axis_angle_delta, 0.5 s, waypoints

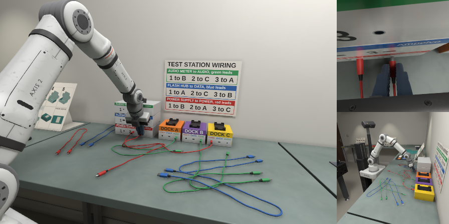R 692 50 37, 43 8 -90, 18 -98 0, 10. Base. Camera -42 -416 324, 90 39 -20, 40 -92 4

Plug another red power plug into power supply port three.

position: 1.2 0.2 0.0; rotation: 0.02 -1.00 0.03 0.3; gripper: 0.0
base: 0.0 0.0 0.0
